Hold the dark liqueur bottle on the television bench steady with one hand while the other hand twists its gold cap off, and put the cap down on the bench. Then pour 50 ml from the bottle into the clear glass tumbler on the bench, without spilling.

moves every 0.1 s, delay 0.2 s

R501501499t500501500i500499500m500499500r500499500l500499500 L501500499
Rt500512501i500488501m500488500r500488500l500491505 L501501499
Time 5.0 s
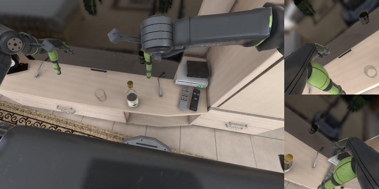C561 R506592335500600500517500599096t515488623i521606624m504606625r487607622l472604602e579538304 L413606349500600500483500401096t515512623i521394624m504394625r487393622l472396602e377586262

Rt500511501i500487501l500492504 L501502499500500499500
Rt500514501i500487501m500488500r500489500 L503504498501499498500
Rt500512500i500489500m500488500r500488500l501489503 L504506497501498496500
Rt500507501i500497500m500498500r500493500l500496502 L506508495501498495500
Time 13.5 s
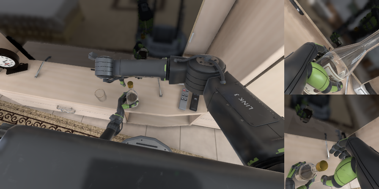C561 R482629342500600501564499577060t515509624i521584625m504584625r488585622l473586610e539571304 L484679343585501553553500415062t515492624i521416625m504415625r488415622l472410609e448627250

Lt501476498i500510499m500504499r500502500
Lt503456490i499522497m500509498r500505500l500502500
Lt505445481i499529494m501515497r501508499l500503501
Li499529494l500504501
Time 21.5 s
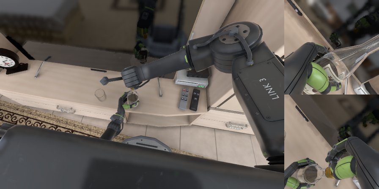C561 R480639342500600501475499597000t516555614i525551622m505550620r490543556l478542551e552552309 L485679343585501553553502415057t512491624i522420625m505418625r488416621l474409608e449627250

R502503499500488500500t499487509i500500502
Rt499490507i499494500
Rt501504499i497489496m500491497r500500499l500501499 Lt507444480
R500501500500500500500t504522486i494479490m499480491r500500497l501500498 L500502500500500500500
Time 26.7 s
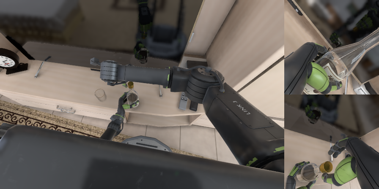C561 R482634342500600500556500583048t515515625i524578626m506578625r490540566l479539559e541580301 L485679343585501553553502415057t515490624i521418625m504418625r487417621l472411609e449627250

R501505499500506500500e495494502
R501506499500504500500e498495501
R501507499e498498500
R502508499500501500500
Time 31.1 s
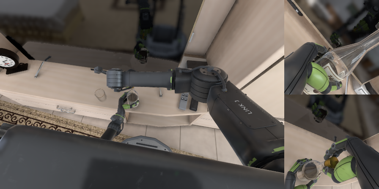C561 R483641341500600500545500590017t520530624i530557624m508567625r490543556l478541551e545579302 L485679343584502554554502416057t515490624i521418625m503418625r487417622l472410609e449627249

R500499500
hold
hold
Rt500526490i493490496m498485494
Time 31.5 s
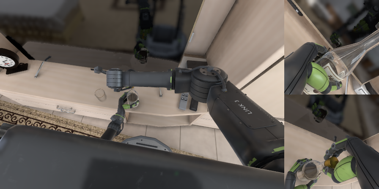C561 R482641341500600500545500589017t520530624i530557624m508567625r490543556l478541551e545579302 L485679343584502554554502416057t515490624i521418625m503418625r487417622l472410609e449627249

Rt501500500i500499500m500499500
Rt500498500i501502500m500502500
Rt500497500i502503500m501504500
Rt498492500i501513500m500510500r500499502l500499502
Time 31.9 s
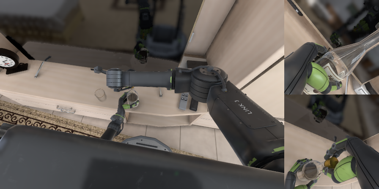C561 R482641342500600500544500590022t520527624i531558624m508568626r490543556l478541551e545579302 L485679343585502553553502415057t515490624i521418625m503418625r487417622l472410609e449627249

Rt496490500i498517500m499511500r500497503l501497503
Rt496492500i496512501m499505500r500498506l500498505
Rt497498500i495505501m499498500r500499504l500499503
R500501499i495500501l500500502
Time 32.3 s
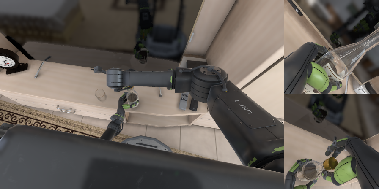C561 R482641342500600500544500590044t517518624i529574625m507578626r490540559l479539554e545579302 L485679343585501553553502415057t515490624i521418625m503418625r487417622l472410609e449627250

Rt499502500r500500502l501500502
R500501499500502500500
R501500499500506500500i499500500r500500502
R502500499500508500500r500500502l500500502
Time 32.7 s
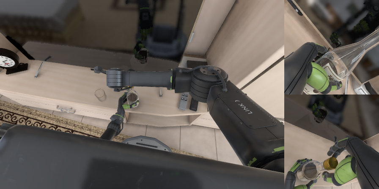C561 R482641342500600500545500589041t515519624i524574626m507574626r490540563l479539557e545579302 L485679343585501553553502415057t515490624i521418625m503418625r487417622l472410609e449627250

R502500499500509500500r500500502
R501500499500510500500r500500502
R501499499500509500500l500500501
R501499499501507500500
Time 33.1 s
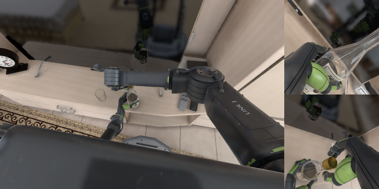C561 R483641341500600500556500583041t515519624i524574626m507574626r490540565l479539559e542580301 L485679343585501553553502415057t515490624i521418625m503418625r487417622l472410609e449627250

R501500500
R500501500500501500500
hold
hold
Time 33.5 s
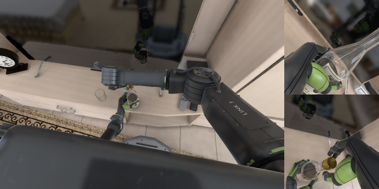C561 R483640341500600500562500579041t515519624i524574626m507574626r490540566l478539560e540580301 L485679343585501553553502415057t515490624i521418625m503418625r487417622l472410609e449627250

Rt500510500i500494500m500494500
hold
Rt500504500i500494500m500494500
Rt500498500i500494500m500494500
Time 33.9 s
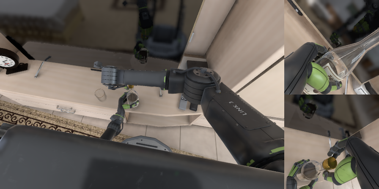C561 R483640341500600500562500579030t515525624i524570626m507570626r490540566l478539560e540580301 L485679343585501553553502415057t515490624i521418625m503418625r487417622l472410609e449627250

Rt501513496i499493498m499493497r500500499l501500499
Rt504535487i498485495m499486494r500500497l501500497
Rt507550474i497478491m499479489
Rt506548474i497476490m499479489r500500497l501500497
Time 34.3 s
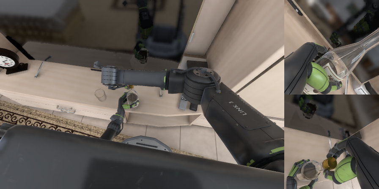C561 R483640341500600500562500579024t515527624i524566625m506566625r490540565l479539559e540580301 L485679343585501553553502415057t515490624i521418625m503418625r487417622l472410609e449627250

Rt506547474i496474489m499477488r500500497l501500497
Rt504542478i495476491m500479490
Rt504536484i496481493m502482492r500500497l500500498
Rt503529489i498484495m503486494l500500498
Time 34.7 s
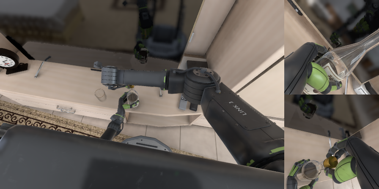C561 R483640341500600500562500579021t515530623i524566625m503566625r490540561l480539555e540580301 L485679343585501553553502415057t515490624i521418625m503418625r487417622l472410609e449627250

Rt502522493i498488497m501489496r500501497l500500498
R501500500500498500500t500515496i497492498m501493498l500501498
R501501500500495500500t500512497i497493498m501495498r499501498
R501501500500493500500t500512497i498494498r499501498
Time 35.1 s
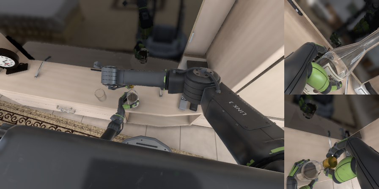C561 R483640341500600500561500579024t515528624i525566625m506566625r491541558l479539552e540580301 L485679343585501553553501415057t515490624i521418625m503418625r487417622l472410609e449627250

R501501499500492500500t500515496i498492498l500501499
R501501499500491500500t500522493i498489497m500492497r500502499
R501500500500491500500t502531488i497484495m499486495l500501500e510500501
R501500500500492500500t502535486i497482494m499484494l500501500
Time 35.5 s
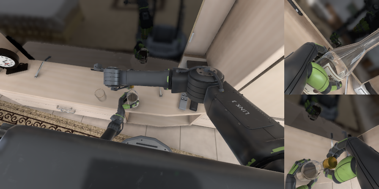C561 R483640341500600500551500586024t516527624i524566625m506566625r490542556l478541551e543579302 L485679343585501553553502415057t515490624i521418625m503418625r487417622l472410609e449627250

R501501499500492501500e509501501
R500501499500493501500t501533486
Rt500531487i498483494m501486494
Rt498527490i499485496m501488496
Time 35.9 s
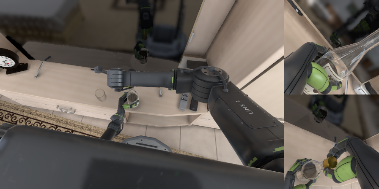C561 R483640341499600500541500591023t517528624i523566625m505565625r490543556l478542551e547580302 L485679343585501553553502415057t515490624i521418625m503418625r487417622l472410609e449627249

R501500500t497524491i499487496m501490496
Rt496522493i499488497m500491497
R501501500501498500500t496518494i498490497m500493497
R500501500501494500500t495516495
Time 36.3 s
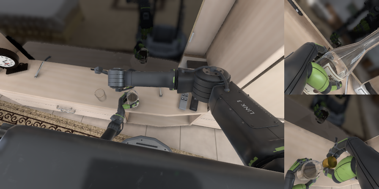C561 R483640341499600500541501591023t518528624i524567626m506566625r490543556l478542551e547579302 L485679343585501553553501415057t515490624i521418625m503418625r487417622l472410609e449627249

R500501500500491500500t495515496i498491498m500495498e509501500
R501500499500490500500t495517495i499490497m500494498
R501500499500490500500t496524492i499487496m500491497e510504499
R501500500500490500500i499486496 Li500529494m502515496r499507499l499502501
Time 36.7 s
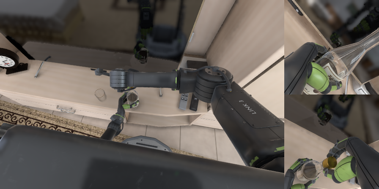C561 R483640341500600500531500595024t517527624i523567626m506565625r490543556l478542551e550580302 L485679343584501554553501416057t515490624i521418625m503418625r487417622l472410609e449627249

R500500500500490500500t495524492e509502499
R500500500500490500500t494523492i498487496m501493497
R500500500500492501500
Rt492521493m501494498
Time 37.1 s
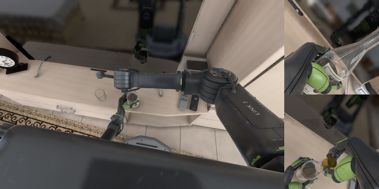C561 R483640341500600500518500598023t518528624i524567626m506564625r490543556l478542551e553581301 L485679343584501554554501416057t515490624i521418625m504418625r486416621l471411609e449627249

Ri499488497
R500500499t491521492i499488496
Rt490521493
R500501499500496500500t490520493m500495498 Ll501501500
